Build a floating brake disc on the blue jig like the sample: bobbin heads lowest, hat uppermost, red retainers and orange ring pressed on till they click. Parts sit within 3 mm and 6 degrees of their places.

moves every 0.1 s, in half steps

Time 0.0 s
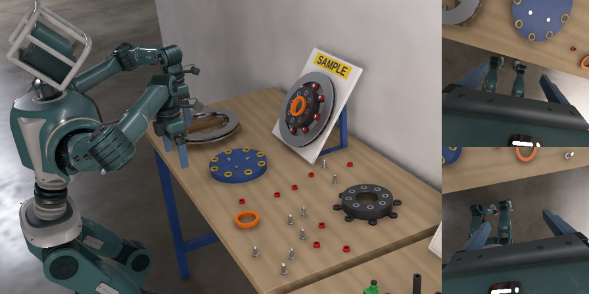C527 R442686594500600500544500410110e419636523 L439689673499600500544500410110e393648730

hold
B504501498
B514504494
B528508489
B542512483
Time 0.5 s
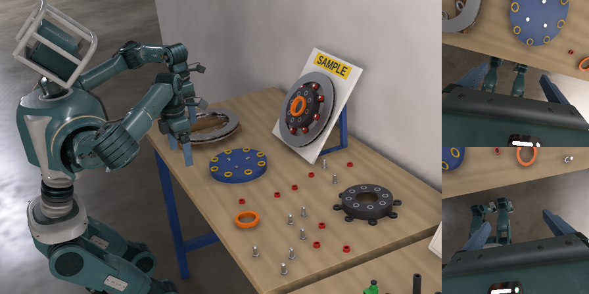C527 R447686597500600500542500409110e422636526 L446689676499600500542500409110e399648733

B552515479
B557517477
B559517476
B557516476
B551514479
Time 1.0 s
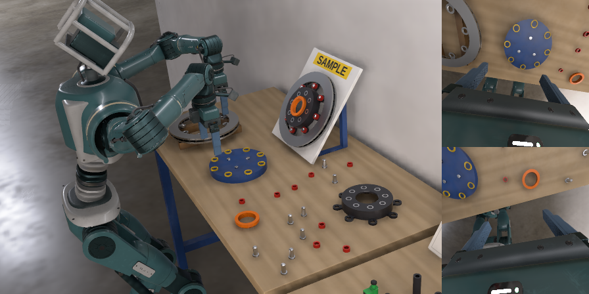C527 R468686610500600500534500406110e436636540 L474690688499600500534500406110e431648748

B541512483
B529508488
B515504494
hold
hold
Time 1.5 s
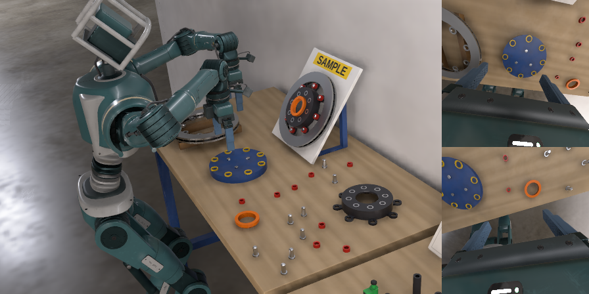C527 R476686613500600500531500405110e443636545 L483689691499600500531500405110e446648754

hold
hold
hold
hold
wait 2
R503500497500502500500
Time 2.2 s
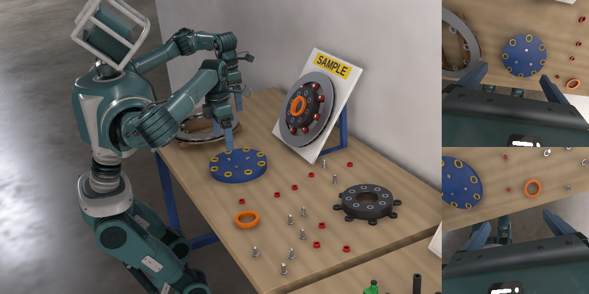C527 R475686613500600500531500405110e443636545 L483689691499600500531500405110e445648753

R507498493501504499500
R513498490501506499500e493502496
R515498487501508499500e489500495
R519498483503510497500e487502493
R524498478504510496500e484508490
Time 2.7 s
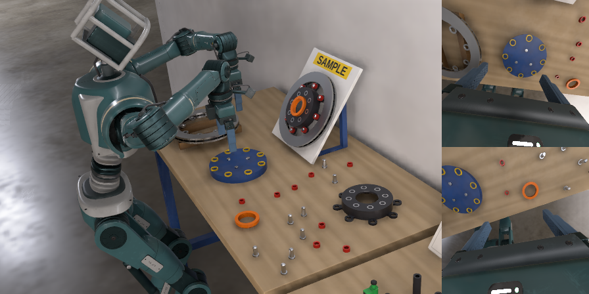C527 R479685610501600502525501403110e441637544 L483689691499600500531500405110e445648753

R529498473506512497500e484510490
R531498468506516497500e483512489
R533498463506518497500e481512488
R535502458504518496500e481516488
R536504454506518497500e481518488
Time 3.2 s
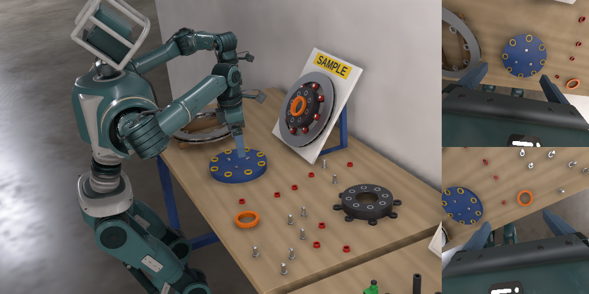C527 R487685601505600506512506401110e436641541 L483689691499600500531500405110e445648753

R536506451506520497500e481520488
R534510447506520497500e484524488
R533516446506520497500e486526489
R534520444506520500500e488528489
R533524443506520500500e490530490
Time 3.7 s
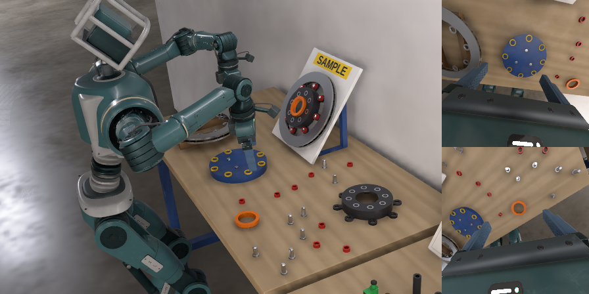C527 R496688587508599511494512401110e432647538 L483689691499600500531500405110e445648754

R530528443506518500500e491530492
R529530444504516501500e496532493
R529534447501516501500e504532496
R526540450501514501500e506530497
R523540453500514503500e506530497
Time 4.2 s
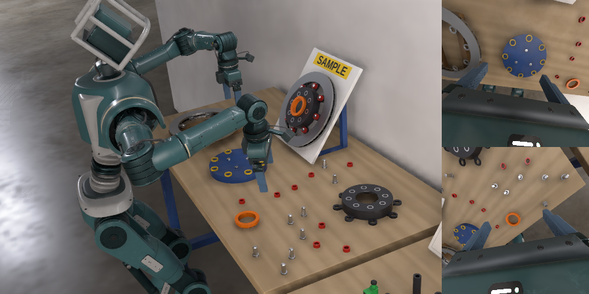C527 R504697573509599514479515403110e431656536 L483689691499600500531500405110e445648753

R522542454500512503500e507526498
R522542457499510504500e511524500
R519542460497510506500e514524500
R519538463496508504500e516520501
R518536464496506504500e514514503
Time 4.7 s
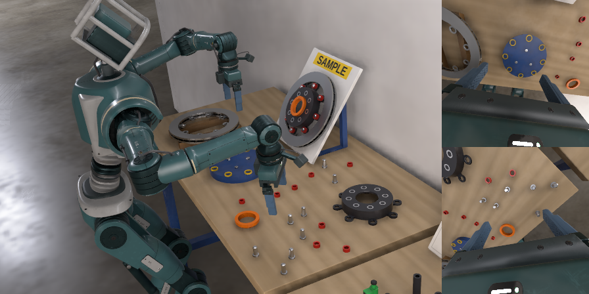C527 R510708562506599512470513406110e434662536 L483689691499600500531500405110e445648753

R515534467496506504500e513514501
R514532469494506503500e513512501
R512528473493504504500e513510504
R511524474493504504500e514504503
R509520476493504504500e511502503
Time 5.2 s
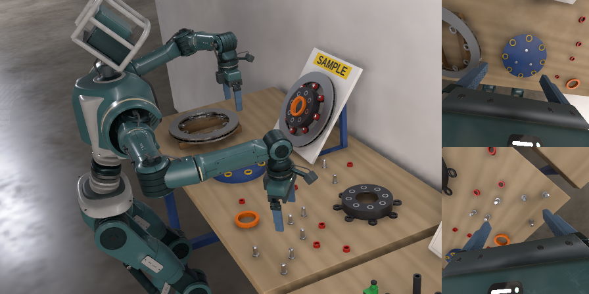C527 R513716554502600507465507407110e438665537 L483689691499600500531500405110e445649753

R509516476493502502500e510502501
R507514479493502502500e507502501
R505510483e506504503
R504508484496502501500
R503506489496502501500
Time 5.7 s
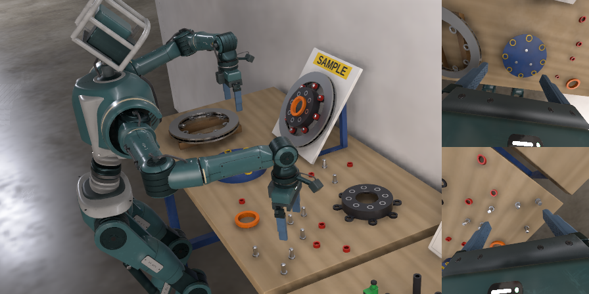C527 R515719549501600502463502407110e440666538 L483690691499600500531500405110e445649753

R503504494
hold
hold
R499500499
hold
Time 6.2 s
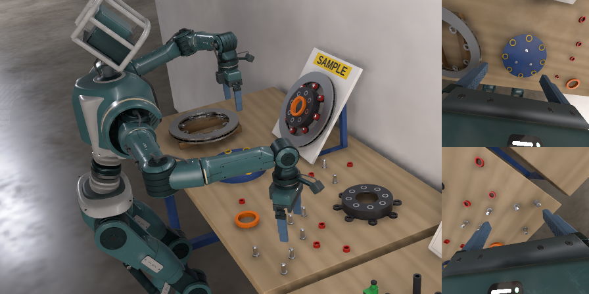C527 R515720548500600501463501407110e440666538 L483689691499600500531500405110e445649753

hold
hold
hold
R501498499
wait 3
R499510501500500500460 L492506520500500500460
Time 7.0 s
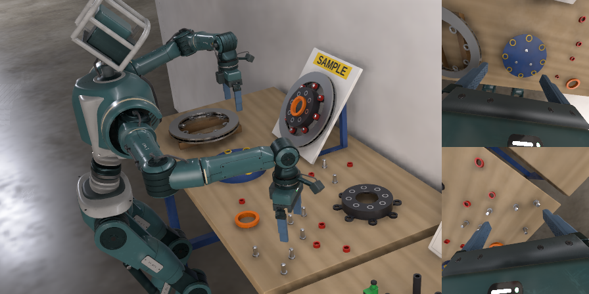C527 R516719548500600501463501407110e440666538 L483690691499600500531500405110e445649753

R497520500500500500460 L481512543500502500460
R496524501499500501460 L470520568500502500460
R497524503499500501460 L463524584500502500462
R497524503500500500460 L461526596500504500500
R499524501500500500460 L458526598
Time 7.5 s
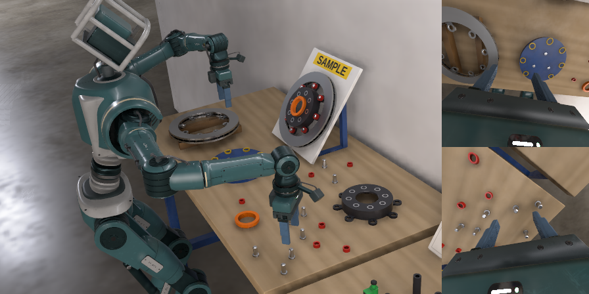C527 R515726548500600500463500407066e440666538 L474695712500600499529500404069e435653770

R497524500500500500460 L458526598500504500500
R499526501 L458528598501504501500
R497526500 L458528598501504501500
R499526501 L458528598e411516555
R499534501 L458528598500502500500
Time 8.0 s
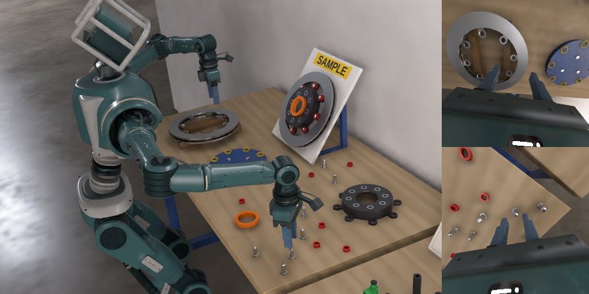C527 R514733549500600500463500407031e440666538 L463703738500600499526500403063e413660788

R499542501 L458528598500504500500
R499542501 L458528598501504501500
R499538499499498499477 L458528598
R500526500 L458528598503502500500
R500510500500500500500 L458528598501504499500
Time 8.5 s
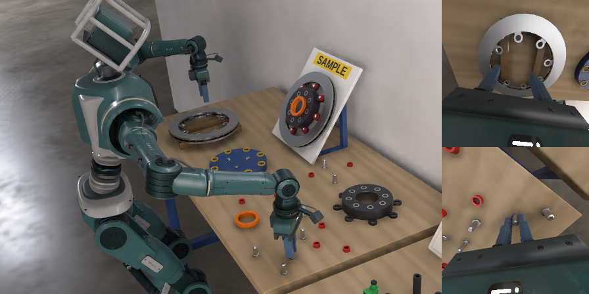C527 R514742549500600500464500407012e441667538 L451710763500600500523500403063e388665797

R500502500 L459528597500504500500
L459526591
L469520573501502501500
R500500500500500500496 L477514553
L489506526
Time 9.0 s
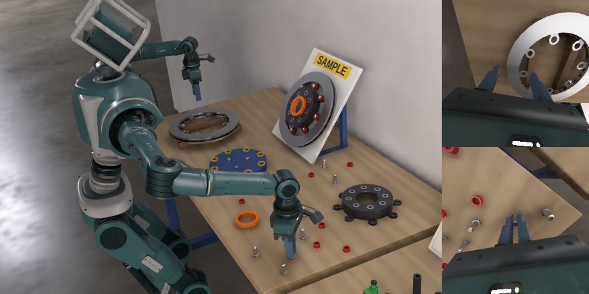C527 R514742549500600500463500407011e442667538 L443716783500600500521500402063e371666797

hold
hold
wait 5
R500502500
hold
hold
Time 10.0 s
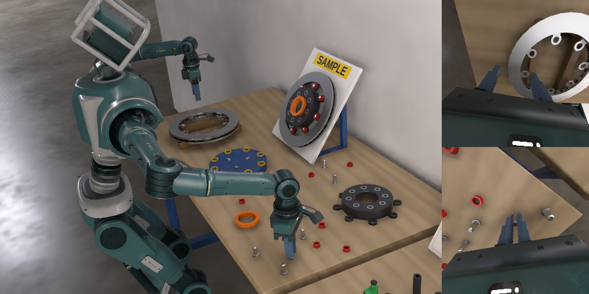C527 R514742549500600500463500407011e442667538 L443716783500600500521500402063e370666797

R499480504
R496460513
R491454544
R482462580
R478476601
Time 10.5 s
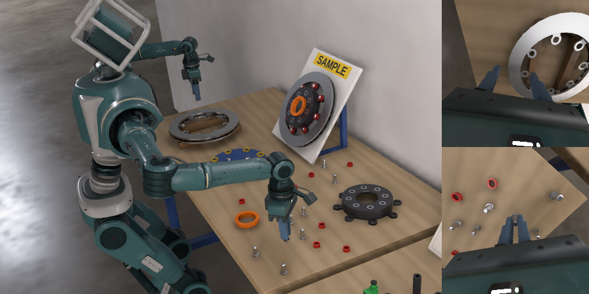C527 R511733560500600500463500407011e440666538 L443716783500600500521500402063e370666797

R475486607
R475492609
R475494609
R475494609499498501500
R475494609
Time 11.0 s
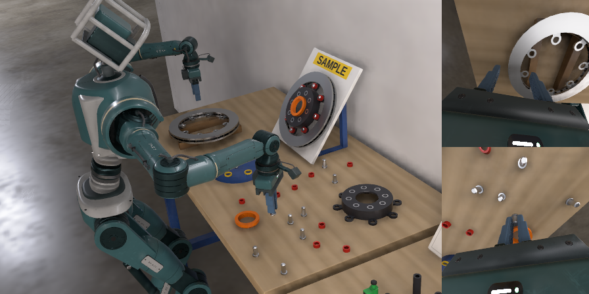C527 R504731589500600499464499407011e446668540 L443716783500600500521500402063e370666797

R475494609
R475494609e556512531
R477494608
R475492609
R475494609
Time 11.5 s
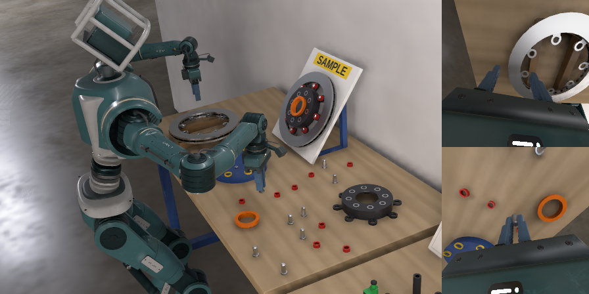C527 R497729618500600499464499407011e461673550 L443716783500600500521500402063e370667797

R475494609
R477494608500498500500
R475494609
R475494607
R476494602
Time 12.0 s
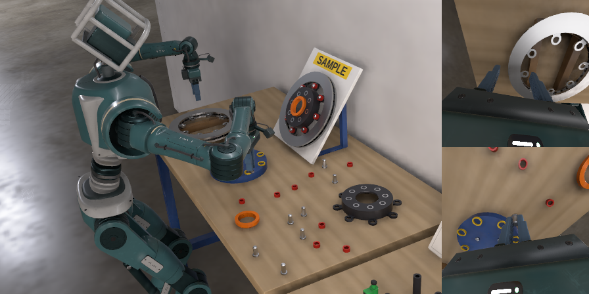C527 R491728647500600499464499407011e478678570 L443716783500600500521500402063e371667797

R482494582
R487496557
R493498527
hold
hold
R500500500
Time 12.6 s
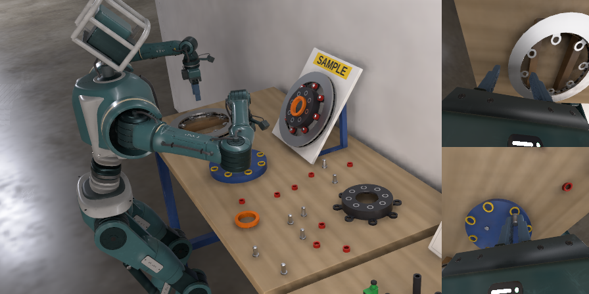C527 R488727657500600500464500407011e484679582 L443716783500600500521500402063e370667797

R499500504500498500500
R492500517500486500500
R487500534500472500500
R478500554500456500500
R473500568500442500500
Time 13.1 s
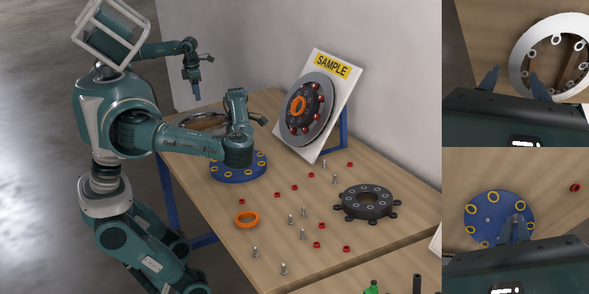C527 R486727664499600500483500401011e486680589 L443716783500600500521500402063e370667797

R469500576500436500500e518494576
R468500577500436500500
R468498577501436499500
R468500577501436499500 L500502500
R469500576500436500500
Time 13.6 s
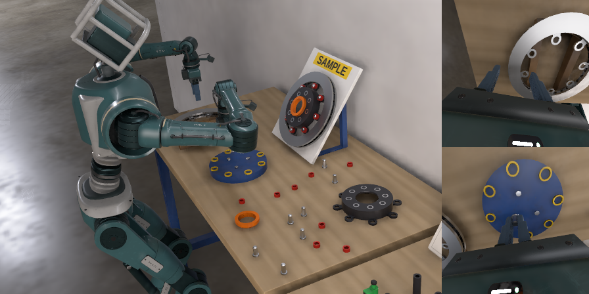C527 R477727684500600500541500409011e490679610 L443716783500600500521500402063e370666797

R472500573500440500500
R477498558501452501500
R482498541501464501500
R491500521500480500500
R497500509
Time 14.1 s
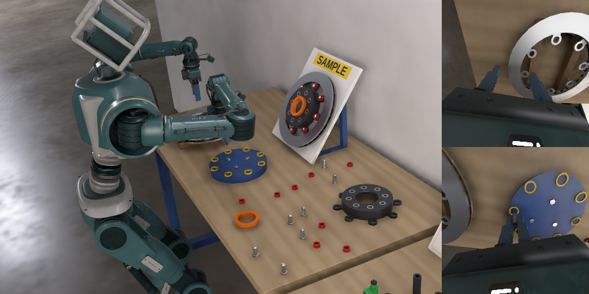C527 R472727697500600500573500431011e489677624 L443716783500600500521500402063e370667797

hold
hold
hold
Re504474496
Re506446500
R500498500e504434501
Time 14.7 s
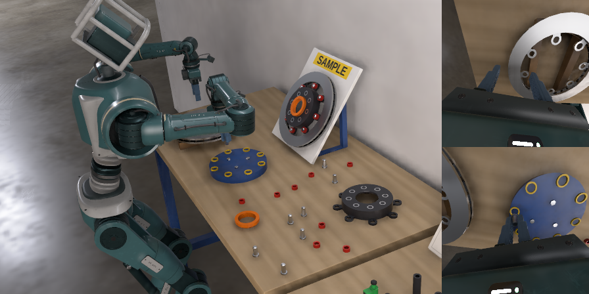C527 R472727697500600500573500432011e490672624 L443716783500600500521500402063e370667797

Re501434499
Re497434506
Re496438504
R501496501
R500498500501500501500
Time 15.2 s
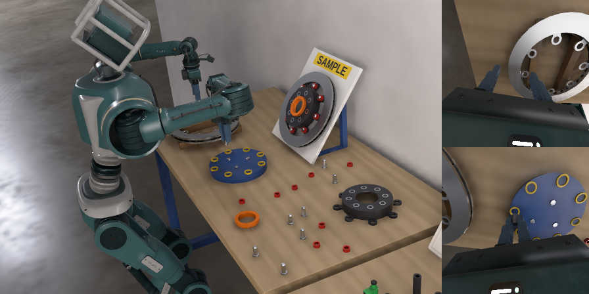C527 R471727697500600499573500432011e489658625 L443716783500600500521500402063e370667797

hold
hold
hold
L502500480500508500500
L508500455500514500500
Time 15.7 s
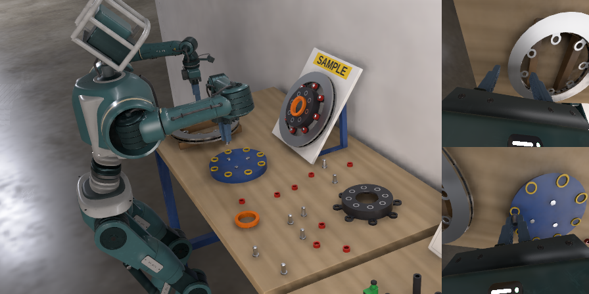C527 R471727697500600500573500432011e489658625 L443716781500600500519500402063e371667797

L511500428500522500500
L514500408500530500500e544496503
Re500500500 L515500395500532500500e558492500
L515500392500532500500
L515500395500532500500
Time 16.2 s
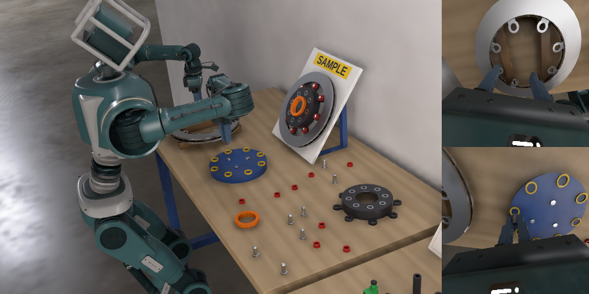C527 R471727697500600500573500432011e489658625 L447716757500600501494501400063e384666797

L514500399499532499500
L511500419499526499500
L509500445499516501500
L504500473499508501500
hold
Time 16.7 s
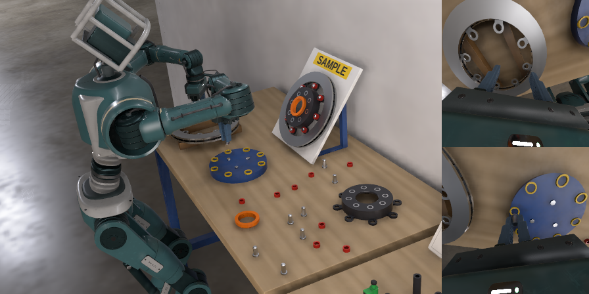C527 R472727697500600500573500432011e489658625 L449716740500600500475500403063e399666794

hold
L500500500
R500502500
R499514501
R497528500
